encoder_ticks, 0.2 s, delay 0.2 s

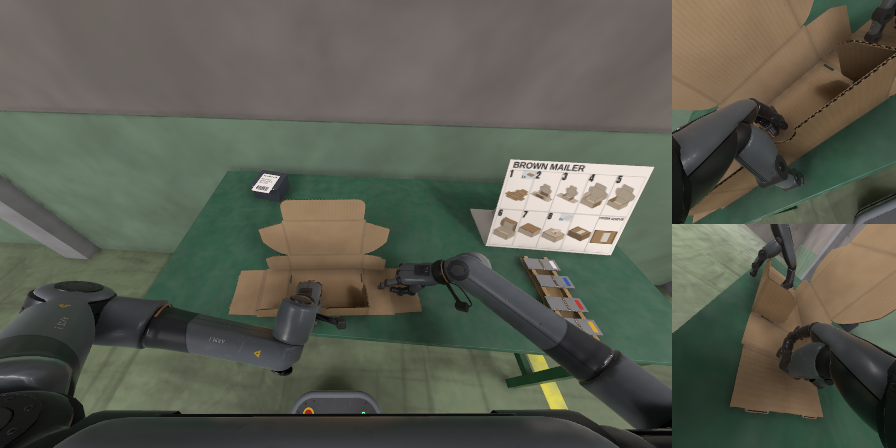R joints -1 56 -26 114 82 -51 -53, 429 -201 10, 4 13 -99, 30 94 14, 0, tips 36 77 95, 30 110 120, 6 40 65, -13 38 60. L joints 41 51 -97 127 0 -79 106, 372 61 21, -5 0 -100, -100 0 5, 70, tips 17 -4 123, 28 -90 125, 6 -90 125, -16 -90 121. Torso joints 764. Base. Head 0 49. Camera 127 -1 666, 66 0 -75, 0 -100 0
2034,2685,1752,3345,2986,1473,1445,0,36,77,95,30,110,120,6,40,65,-13,38,60,2514,2630,947,3495,2054,1151,3251,70,17,-4,123,28,-90,125,6,-90,125,-16,-90,121,764,0,0,2048,2047,2604

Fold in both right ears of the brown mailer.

2161,2648,1755,3172,3091,1373,1320,0,36,77,95,29,110,120,6,41,65,-13,38,60,2510,2632,947,3485,2082,1167,3247,66,17,-4,123,28,-89,125,6,-82,126,-16,-90,121,764,0,0,2048,2045,2605
